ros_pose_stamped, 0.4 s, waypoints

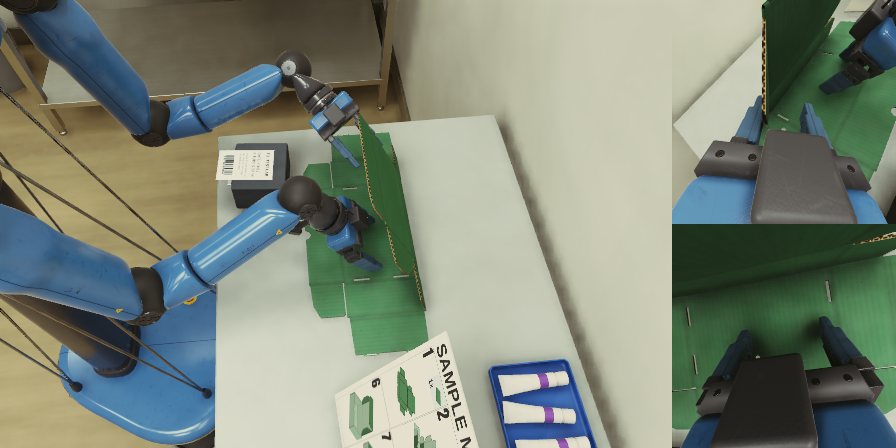R 599 -54 901, 58 1 -82, 1 -100 0, 94. L 607 114 978, 60 -67 -43, -79 -46 -40, 51. Base. Camera 482 -560 1827, 5 51 -86, 100 -9 0
right_pose: {position: {x: 0.5989, y: -0.0540, z: 0.9005}, orientation: {x: -0.953, y: -0.005, z: -0.304, w: 0.002}}
right_gripper: {position: 0.0940}
left_pose: {position: {x: 0.6072, y: 0.1138, z: 0.9779}, orientation: {x: 0.674, y: -0.512, z: 0.523, w: 0.099}}
left_gripper: {position: 0.0505}
base: {forward: 0.0000, left: 0.0000, turn_left: 0.000}

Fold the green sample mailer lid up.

right_pose: {position: {x: 0.5992, y: -0.0537, z: 0.8905}, orientation: {x: -0.955, y: -0.006, z: -0.295, w: 0.003}}
left_pose: {position: {x: 0.6171, y: 0.1129, z: 0.9819}, orientation: {x: 0.679, y: -0.503, z: 0.517, w: 0.136}}
left_gripper: {position: 0.0496}
base: {forward: 0.0003, left: -0.0001, turn_left: 0.000}
